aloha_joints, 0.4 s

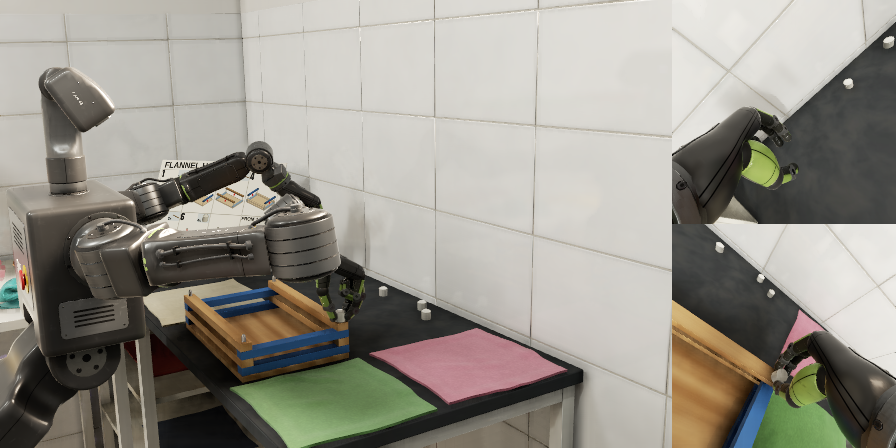R joints 105 55 -102 129 -119 76 -101, 446 -183 90, 0 0 -100, 100 0 0, 11, tips 14 33 124, 24 60 125, 7 58 126, -10 43 55, -22 42 51. L joints 78 47 -58 81 64 -76 21, 619 287 129, 0 0 -100, -99 14 0, 32, tips 15 -23 124, 23 -70 125, 6 -70 125, -10 -40 66, -21 -39 60. Torso joints 305. Base. Camera -204 -1356 549, 47 86 -21, 87 -49 -3
[1.355, 0.813, -1.009, 1.420, 1.118, -1.332, 0.365, 0.34, 0.015, -0.023, 0.124, 0.023, -0.070, 0.125, 0.006, -0.070, 0.125, -0.010, -0.040, 0.066, -0.021, -0.039, 0.060, 1.833, 0.966, -1.779, 2.247, -2.084, 1.320, -1.770, 0.11, 0.014, 0.033, 0.124, 0.024, 0.060, 0.125, 0.007, 0.058, 0.126, -0.010, 0.043, 0.055, -0.022, 0.042, 0.051, 0.305, 0.000, 0.000, 0.000]

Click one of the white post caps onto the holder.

[1.354, 0.812, -1.009, 1.418, 1.118, -1.331, 0.365, 0.34, 0.015, -0.023, 0.124, 0.023, -0.070, 0.125, 0.006, -0.070, 0.125, -0.010, -0.040, 0.066, -0.021, -0.039, 0.060, 1.856, 0.966, -1.759, 2.242, -2.046, 1.333, -1.786, 0.31, 0.015, 0.022, 0.124, 0.024, 0.072, 0.125, 0.007, 0.073, 0.126, -0.010, 0.042, 0.057, -0.021, 0.041, 0.052, 0.305, 0.000, 0.000, 0.000]
